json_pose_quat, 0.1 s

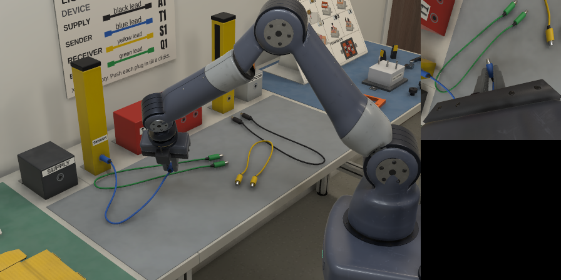R 575 -73 869, 5 -45 -89, -99 -11 0, 13. Base. Camera 147 1142 1660, 23 -84 -49, -97 -25 -1
{"arm": {"position": [0.575, -0.073, 0.869], "rotation": [0.155, 0.726, -0.648, 0.172], "gripper": 0.013}, "base": [0.000, 0.000, 0.000]}

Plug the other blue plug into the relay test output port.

{"arm": {"position": [0.579, -0.087, 0.871], "rotation": [0.140, 0.771, -0.593, 0.183], "gripper": 0.000}}
